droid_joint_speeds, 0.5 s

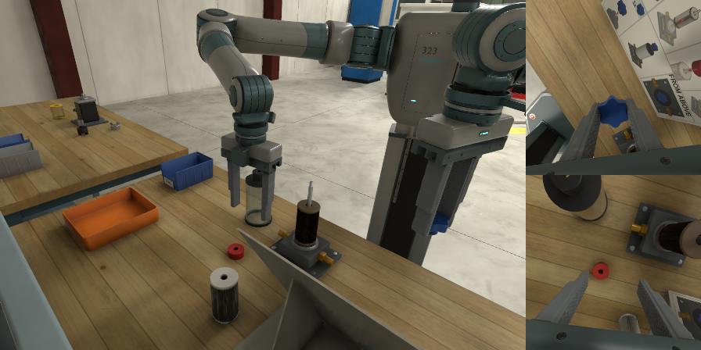R joints 101 57 -114 109 -90 74 -119, 566 -354 143, 1 0 -100, 17 98 0, 78. L joints 107 13 -106 87 -73 79 122, 626 -3 260, 0 0 -100, 79 -62 0, 40. Torso joints 706. Base. Camera 1091 -75 536, -80 -38 -46, -44 90 2

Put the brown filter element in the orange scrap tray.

[0.27, -0.16, 0.15, 0.32, 0.26, 0.21, 0.45, 0.39, 0.00, 0.00, 0.00, 0.00, 0.00, 0.00, 0.00, 0.76, -0.002, 0.000, 0.000, 0.000]
